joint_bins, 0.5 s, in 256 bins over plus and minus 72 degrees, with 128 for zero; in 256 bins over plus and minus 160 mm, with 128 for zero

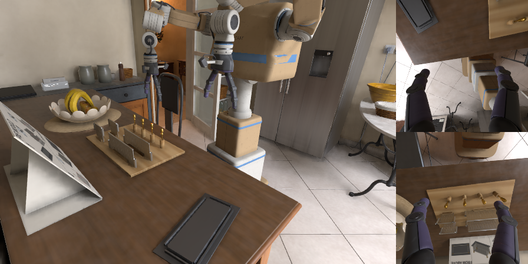R joints 101 10 -110 76 -74 14 66, 444 -152 207, 0 0 -100, 0 100 0, 126, tips 0 -74 146, 0 74 147. L joints 117 31 -115 110 -73 18 -103, 374 238 273, 0 0 -100, 0 -100 0, 126, tips 0 75 146, 0 -74 147. Torso joints 630. Base. Camera 864 784 481, -54 -73 -42, -81 58 3

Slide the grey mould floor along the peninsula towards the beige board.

128 128 128 128 128 128 128 255 128 128 128 128 128 128 124 132 124 122 130 121 124 231 128 125 129 128 133 130 128 128 128 128
